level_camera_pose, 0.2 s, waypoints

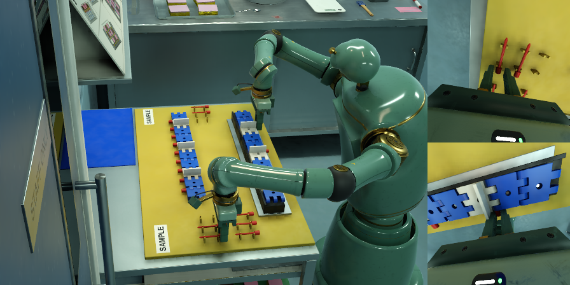R 194 1021 1645, 0 100 -1, -14 1 99, 10. L 64 1048 1121, 1 100 -1, -15 1 99, 22. Base. Camera 1083, 2 56 83, 100 -4 0
R548755661500600499486501599010 L516762530501600499485501599022 B500500500

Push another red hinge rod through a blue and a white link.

R548755661500600499486501599000
